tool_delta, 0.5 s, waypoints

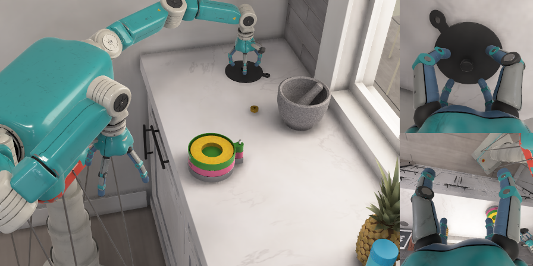R -171 923 928, 0 100 0, 35 0 94, 126, tips 0 -73 123, 72 0 123, 0 72 123, -72 0 123. L 202 1244 1850, 5 100 4, -6 5 -100, 85, tips 0 52 123, 45 0 123, 0 -46 123, -45 0 123. Base. Camera 1284, 1 66 75, 100 -2 0

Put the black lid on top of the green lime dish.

R500500500500500500500 L499501512500500501468t500481500i485500500m500515500r515500500 B500500500
